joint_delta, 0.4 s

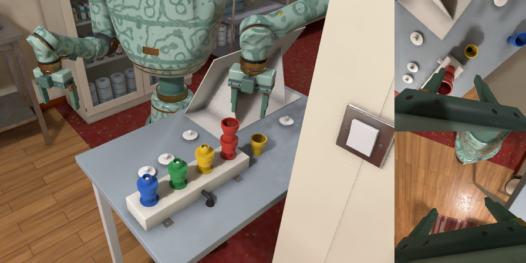R joints 2 -2 3 118 69 -160 67, 331 -250 84, 0 0 -100, 0 100 0, 110. L joints 69 84 -90 129 98 -86 71, 301 367 173, 0 -1 -100, 3 100 -1, 68. Torso joints 439. Base. Camera 1072 511 675, -75 -28 -60, -35 94 -1

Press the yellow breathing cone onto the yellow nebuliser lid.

R500500500499500500500500 L427561454498387630422499 B500500500
